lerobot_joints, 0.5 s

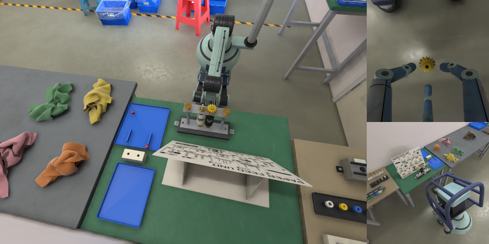R joints 2 92 98 -1 -23 -52, 235 -10 130, 0 0 -100, 62 79 0, 56, tips 0 -36 147, 31 18 146, -31 18 146. Torso joints 6. Base. Camera 1027 -30 1484, -46 -11 -88, -19 98 -3
{"j1.pos": 1.6, "j2.pos": 91.6, "j3.pos": 97.9, "j4.pos": -1.0, "j5.pos": -23.4, "j6.pos": -52.4, "grip.pos": 39, "thumb_x.pos": 0.0, "thumb_y.pos": -36.2, "thumb_z.pos": 146.6, "index_x.pos": 31.3, "index_y.pos": 18.3, "index_z.pos": 146.3, "middle_x.pos": -30.8, "middle_y.pos": 18.2, "middle_z.pos": 146.3, "t1.pos": 5.6, "forward.pos": 0.0, "left.pos": 0.0, "turn_left.pos": 0.0}

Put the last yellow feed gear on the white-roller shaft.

{"j1.pos": 1.7, "j2.pos": 94.9, "j3.pos": 95.2, "j4.pos": -1.0, "j5.pos": -24.0, "j6.pos": -50.4, "grip.pos": 37, "thumb_x.pos": 0.0, "thumb_y.pos": -34.4, "thumb_z.pos": 147.2, "index_x.pos": 29.6, "index_y.pos": 17.4, "index_z.pos": 146.9, "middle_x.pos": -29.9, "middle_y.pos": 16.8, "middle_z.pos": 146.9, "t1.pos": 5.6, "forward.pos": 0.0, "left.pos": 0.0, "turn_left.pos": 0.0}
